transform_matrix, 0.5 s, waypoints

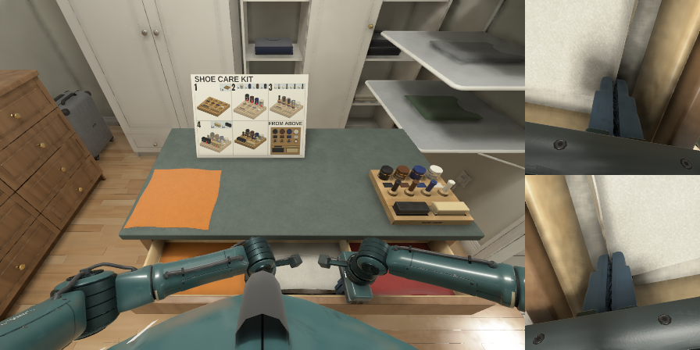R 332 -216 751, 0 11 -99, 100 0 0, 2. L 333 -12 751, 0 -10 -99, -100 0 0, 2. Base. Head 0 45. Camera 110 0 1426, 71 0 -71, 0 -100 0
right matrix: 0.000 1.000 0.002 0.332 0.994 0.000 0.106 -0.216 0.106 0.002 -0.994 0.751; gripper: 0.002
left matrix: 0.001 -1.000 -0.001 0.333 -0.994 -0.001 -0.105 -0.012 0.105 0.001 -0.994 0.751; gripper: 0.002
base: 0.000 0.000 0.000
head: 0.000 0.786

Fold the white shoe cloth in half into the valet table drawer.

right matrix: 0.001 1.000 0.001 0.332 0.995 -0.001 0.104 -0.217 0.104 0.001 -0.995 0.750; gripper: 0.016
left matrix: 0.001 -1.000 -0.001 0.332 -0.994 -0.001 -0.107 -0.012 0.107 0.001 -0.994 0.748; gripper: 0.016
head: 0.001 0.786
